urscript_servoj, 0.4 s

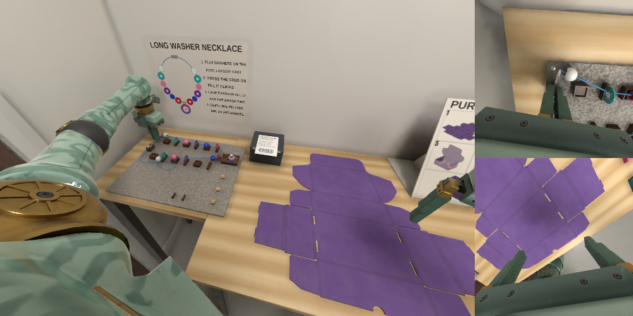R joints 116 39 -94 105 -113 113 -151, 467 -162 176, 0 0 -100, 0 -100 0, 110. L joints 53 68 -24 46 101 -116 21, 411 708 22, 0 1 -100, 26 -96 -1, 4. Torso joints 299. Base. Head 38 42. Camera 147 52 453, 58 46 -67, 62 -79 0
servoj([2.0202, 0.6757, -1.6491, 1.8362, -1.9675, 1.9739, -2.6328]) # right
rq_move(0) # right
servoj([0.9285, 1.1936, -0.4125, 0.8013, 1.7700, -2.0240, 0.3659]) # left
rq_move(245) # left
set_torso([0.299])
set_base([0.000, 0.000, 0.0000])
set_head([0.6650, 0.7338])

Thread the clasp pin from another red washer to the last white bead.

servoj([0.9177, 1.1862, -0.4151, 0.8006, 1.7522, -1.9731, 0.5181]) # left
rq_move(208) # left
set_base([0.000, 0.000, 0.0002])
